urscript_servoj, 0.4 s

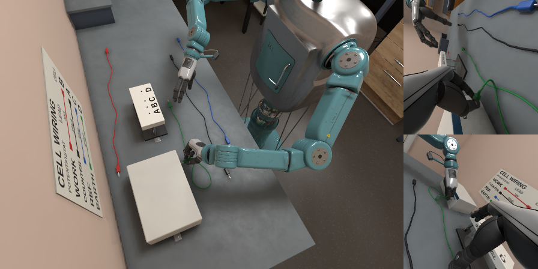R joints 84 36 -90 109 -140 39 -132, 526 -12 1003, 24 24 -94, 66 67 34, 96, tips 15 -12 123, 21 106 124, 4 106 125. L joints 53 39 -40 78 82 -62 -81, 604 237 928, 48 2 -88, -4 100 0, 0, tips 16 -37 124, 16 -58 125, 6 -45 63. Torso joints 330. Base. Camera 725 553 1711, -24 -44 -87, -92 38 6
servoj([1.4624, 0.6339, -1.5694, 1.9036, -2.4509, 0.6877, -2.3085]) # right
rq_move(0) # right
set_thumb([0.015, -0.012, 0.123]) # right
set_index([0.021, 0.106, 0.124]) # right
set_middle([0.004, 0.106, 0.125]) # right
servoj([0.9289, 0.6842, -0.7027, 1.3559, 1.4226, -1.0844, -1.4211]) # left
rq_move(255) # left
set_thumb([0.016, -0.037, 0.124]) # left
set_index([0.016, -0.058, 0.125]) # left
set_middle([0.006, -0.045, 0.063]) # left
set_torso([0.330])
set_base([0.000, 0.000, 0.0000])

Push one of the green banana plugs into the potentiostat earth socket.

servoj([0.9376, 0.6754, -0.7036, 1.3357, 1.4237, -1.0867, -1.4315]) # left
set_thumb([0.019, -0.068, 0.109]) # left
set_index([0.022, -0.029, 0.109]) # left
set_middle([0.006, -0.045, 0.062]) # left
set_base([0.000, 0.000, -0.0001])
